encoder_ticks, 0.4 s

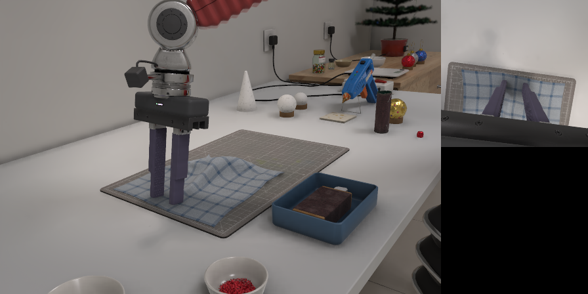R joints 1 62 53 8 58 -49, 807 22 18, 13 12 -98, 70 -71 0, 36. Camera 770 669 314, -9 -94 -32, -99 11 -5
2057,2754,2650,2143,2707,1487,36

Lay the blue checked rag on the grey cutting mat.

2057,2720,2662,2141,2730,1490,60
